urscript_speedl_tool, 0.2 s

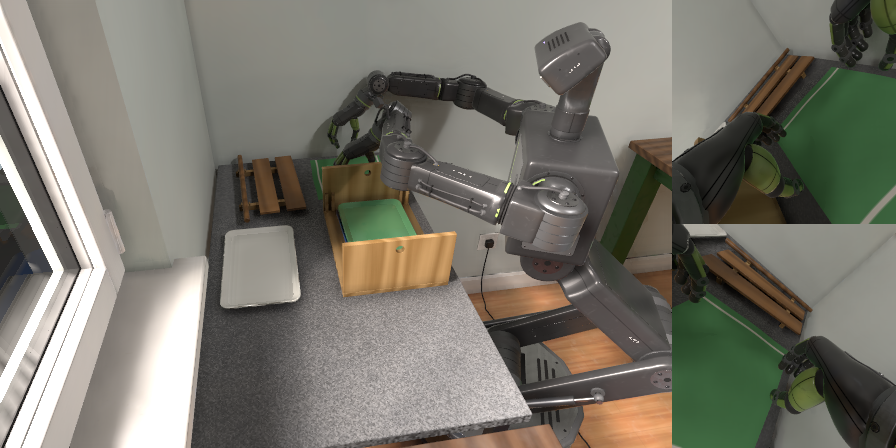R 22 693 1408, -2 100 -1, -99 -2 -16, 32, tips 15 23 125, 21 70 125, 4 71 126, -12 71 121, -28 73 109. L 54 696 1212, -2 100 0, 99 2 -14, 70, tips 15 -4 124, 21 -89 125, 4 -89 125, -12 -90 121, -27 -90 109. Base. Camera 763, -1 59 81, 100 1 0

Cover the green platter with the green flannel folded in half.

speedl(in_tool([-0.001, 0.001, 0.022, 0.00, 0.00, 0.00]), a=5) # right
rq_move(156) # right
set_thumb([0.000, -0.027, -0.003]) # right
set_index([0.000, 0.027, 0.000]) # right
set_middle([0.000, 0.025, -0.003]) # right
set_ring([0.000, 0.027, 0.000]) # right
set_little([0.000, 0.027, 0.000]) # right
speedl(in_tool([0.000, -0.002, 0.022, 0.00, 0.00, 0.00]), a=5) # left
rq_move(71) # left
set_thumb([-0.003, -0.006, 0.000]) # left
set_index([0.000, 0.000, 0.000]) # left
set_middle([0.000, 0.000, 0.000]) # left
set_ring([0.000, 0.010, 0.000]) # left
set_little([0.000, 0.005, 0.003]) # left
set_base([0.000, 0.000, 0.00])
